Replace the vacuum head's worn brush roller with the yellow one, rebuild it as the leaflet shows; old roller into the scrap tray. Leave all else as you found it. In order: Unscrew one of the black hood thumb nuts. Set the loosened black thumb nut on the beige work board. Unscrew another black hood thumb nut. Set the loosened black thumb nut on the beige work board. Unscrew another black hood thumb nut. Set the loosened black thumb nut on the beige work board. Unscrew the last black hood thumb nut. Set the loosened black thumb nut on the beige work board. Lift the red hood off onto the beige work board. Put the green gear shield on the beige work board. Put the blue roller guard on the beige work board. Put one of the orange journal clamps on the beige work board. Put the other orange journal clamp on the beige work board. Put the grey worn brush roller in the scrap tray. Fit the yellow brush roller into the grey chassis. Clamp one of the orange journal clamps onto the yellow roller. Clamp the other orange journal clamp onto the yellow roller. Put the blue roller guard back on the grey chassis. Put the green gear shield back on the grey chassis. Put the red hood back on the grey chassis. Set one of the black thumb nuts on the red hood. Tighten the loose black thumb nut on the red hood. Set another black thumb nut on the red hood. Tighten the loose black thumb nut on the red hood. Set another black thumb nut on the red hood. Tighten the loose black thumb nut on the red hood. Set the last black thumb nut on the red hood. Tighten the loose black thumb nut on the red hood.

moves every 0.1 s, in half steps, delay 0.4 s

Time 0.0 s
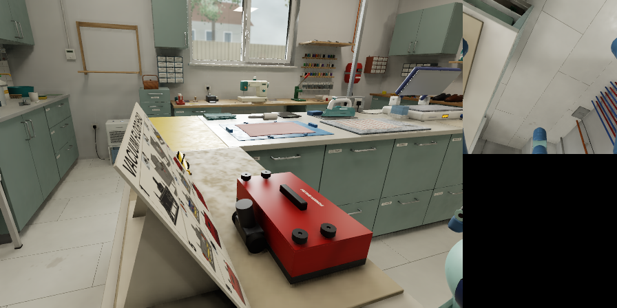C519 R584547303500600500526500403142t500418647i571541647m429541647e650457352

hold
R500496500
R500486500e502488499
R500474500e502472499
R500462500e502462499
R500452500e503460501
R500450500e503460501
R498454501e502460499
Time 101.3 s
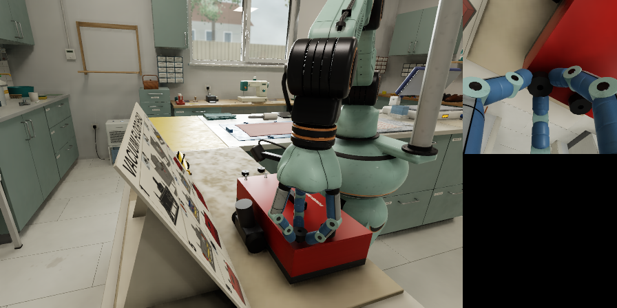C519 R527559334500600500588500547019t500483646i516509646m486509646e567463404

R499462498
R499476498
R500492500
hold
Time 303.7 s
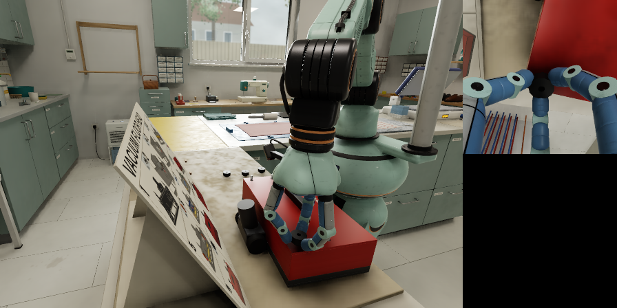C519 R526560333500600500597500476019t500484646i516509646m485510645e567465403

R501502497500612500500
R501502497500612500500
R500502496500610500500
R500502496500612500500
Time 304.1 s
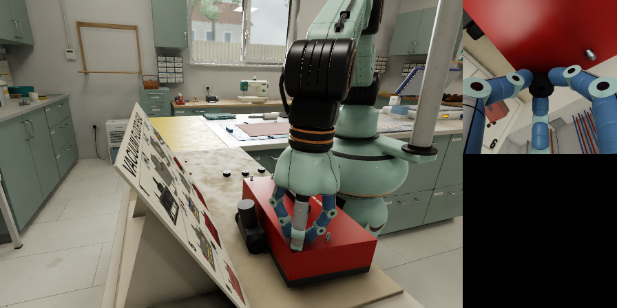C519 R526560333500600500548500412019t500484646i517509646m485509646e567465403

R498502496498612501500
R498502496498612501500
R498502496500612500500
R498502496500612500500
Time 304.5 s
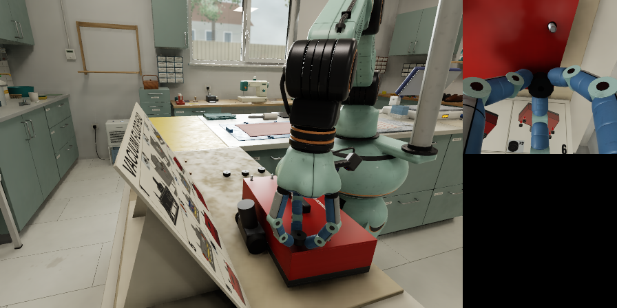C519 R526560333500600500467500406019t500483646i516508646m484509646e567466402

R498502496498612501500
R498500496498612501500
R497500497500612500500
R497502497500612500500
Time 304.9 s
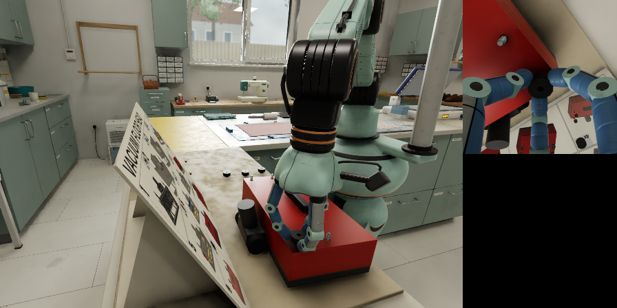C519 R526560333500600501404500470019t500483646i515509646m484509646e567466402

R497502497500612500500
R497500499500610500500
R497502499500610500500
R497502499498612501500
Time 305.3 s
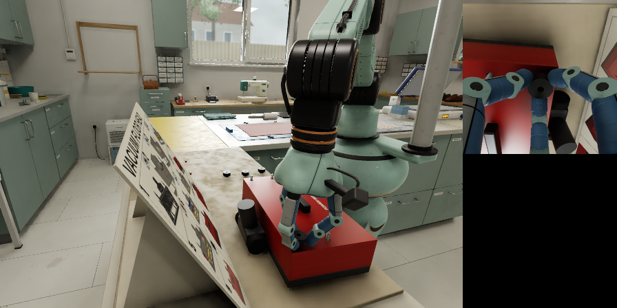C519 R526560332500600500409500542019t500483646i515509646m484509646e567466402

R498500501500612500500
R498500501500602500500
R500502500501564502500
R500500500501524502500
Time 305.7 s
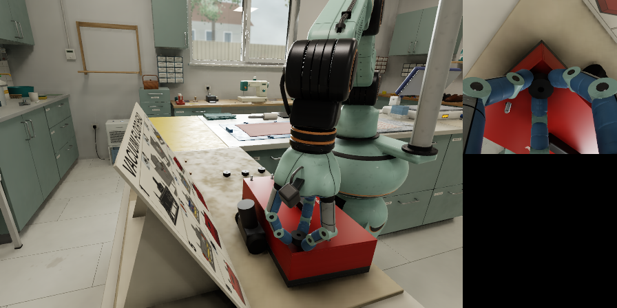C519 R526560332500600500480500598019t500484646i515510646m484509646e567466402

R500500500500504500500
hold
Rt501509496i488493494m511495495
R501498502t500503499i496498498m504498499
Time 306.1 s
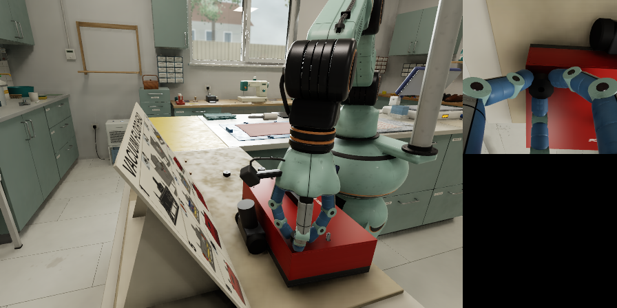C519 R526560332500600500529500596019t500484646i515510646m484509646e567466402

R499496503500498500500t500499500i501501500m499501500
R499498503500496500500t500497500i502502500m497502500
R499498503500488500500t500496500i504503500m496503500
R499498503500452500500t500492500i506503500m494504500
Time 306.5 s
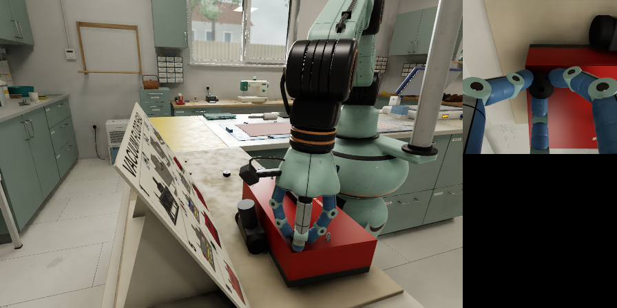C519 R526560332500600500529500596020t500483646i516510646m484509646e567465403

R500500500500414500500i504502500m497502500
R499500498500394500500t500496500
R499500498500392500500i501500500
R500500500500390500500
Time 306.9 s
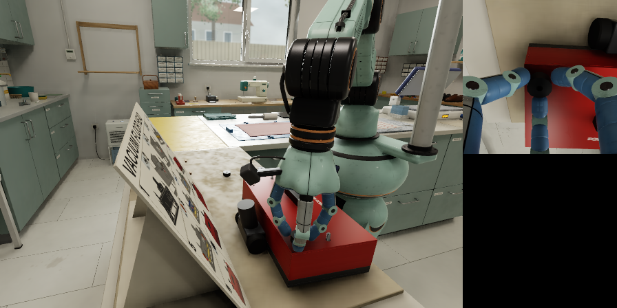C519 R526559333500600500504500600033t500476647i521513646m478513646e567465403

R501500502500390500500
R500500500500390500500
R502500499500388500500
R502500499500390500500
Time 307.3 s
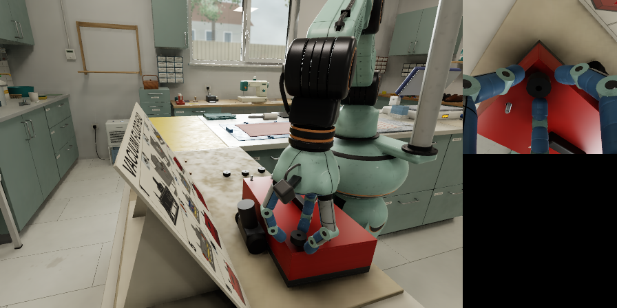C519 R526559333500600500431500572036t500474647i522513646m478513646e567465403

R500500500500392500500
R500502500500388500500
R500502500500390500500
R500500500500392500500
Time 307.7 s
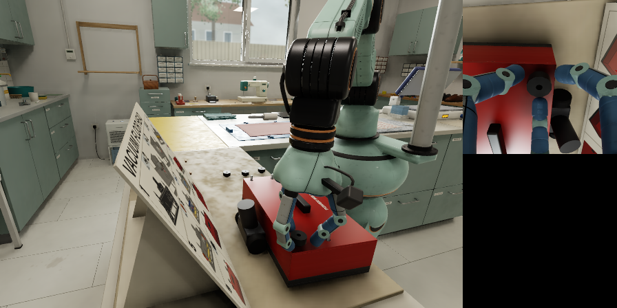C519 R526559333500600500400500509036t500474647i522513646m478513646e567465403

R498500501500390500500
R498500501500392500500
R500500500500392500500
R500500500500390500500
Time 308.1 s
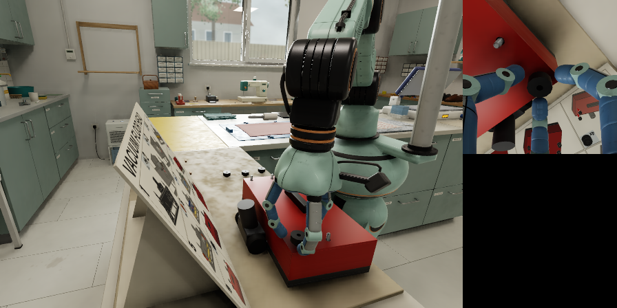C519 R526559333500600500427500432036t500474647i522513646m478513646e567465403

R500500500500390500500
R500500500500392500500
R500500500501392502500
R500500500501392502500
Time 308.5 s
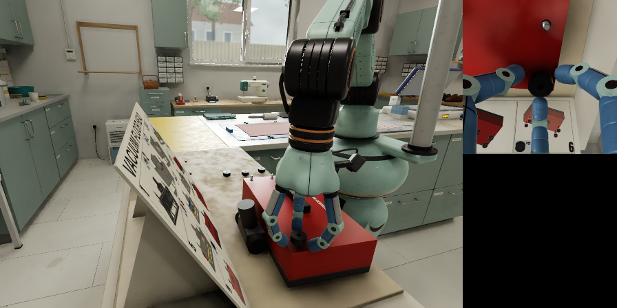C519 R526559333500600500509500400036t500474647i522513646m478513646e567465403

R502500499500390500500
R500500500500390500500
R500500500500392500500
R500500500500390500500
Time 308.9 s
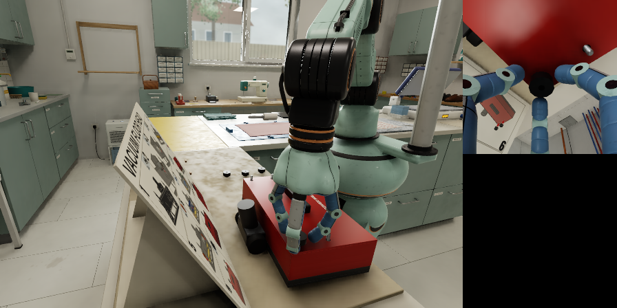C519 R526559333500600500579500439036t500474647i522513646m478513646e567465403

R500500500500392500500
R500500500500390500500
R500500500500398500500
R500500500500434500500
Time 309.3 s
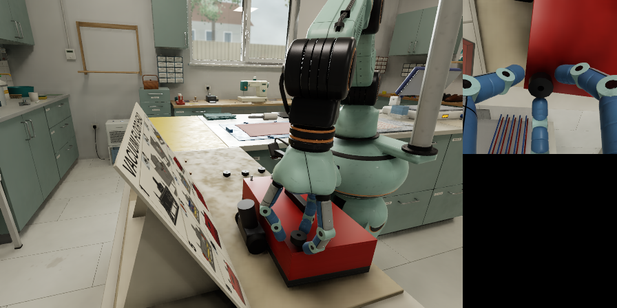C519 R526559333500600500600500505036t500474647i522513646m478513646e567465403

R500500500500476500500
hold
hold
Rt500505500i496498500m504498500
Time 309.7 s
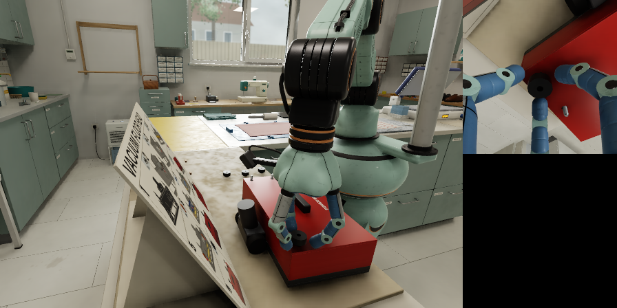C519 R526559333500600500573500568036t500474647i522513646m478513646e567465403

hold
R500500500500502500500t500505500i496498500m504498500
Rt500505500i496497500m504498500
R500500500500504500500t500505500i496497500m504498500
R502498499500512500500t500505500i496497500m504497500
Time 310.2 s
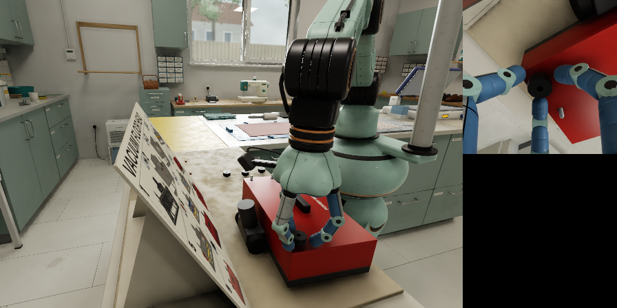C519 R526559333500600500573500568029t500478647i519511647m481511646e567465403

R502500499500548500500t500501499i498499499m501499499
R500500500500586500500t500506497i492496496m507495496
R500500500500604500500t500511494i486493492m512492493
R499500498500608500500t500514493i483492490m515490491
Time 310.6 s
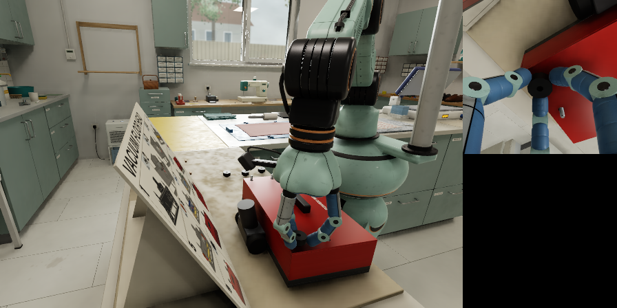C519 R526559333500600500579500561022t500482647i517509647m483510647e567465403

R499498498500608500500t500513494i483492491
R500498500500610500500m514489492
R500498500500610500500m513489492
R500498500500610500500
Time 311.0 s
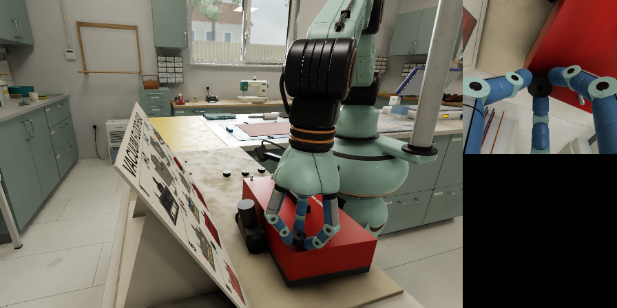C519 R526559333500600500600500499020t500483646i516509646m485510646e567465403

R500498500500608500500
R500498500500608500500
R500498500500608500500
R500498500500608500500
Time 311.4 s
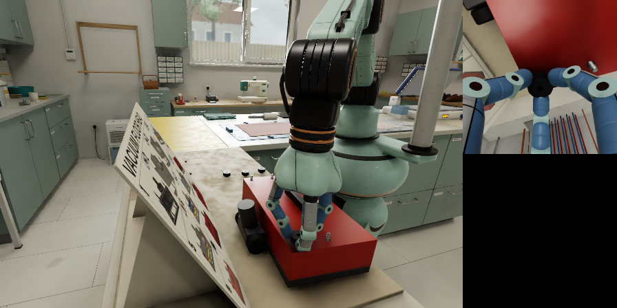C519 R526560333500600500567500426020t500483646i516509646m485510646e567465403

R498500501500612500500
R498500501500612500500
R498500501500608500500
R498500501500610500500
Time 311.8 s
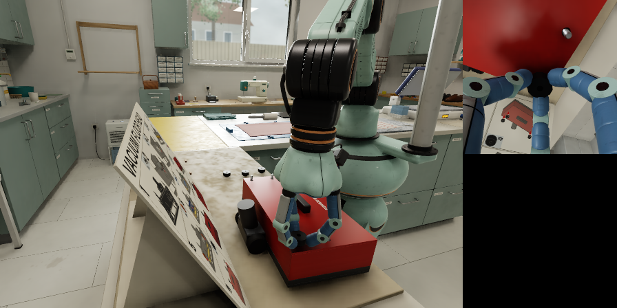C519 R526560333500600500493500400020t500483646i516509646m485510646e567465403

R498498501500612500500
R498498501500608500500m512489493
R498498501500610500500
R499498503500610500500
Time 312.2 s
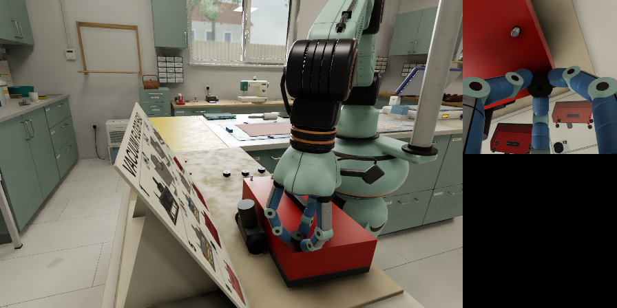C519 R526560333500600500416500446020t500483646i516509646m485510646e567465403

R499500503500610500500
R501500502500610500500
R501500502500610500500
R501500502500608500500
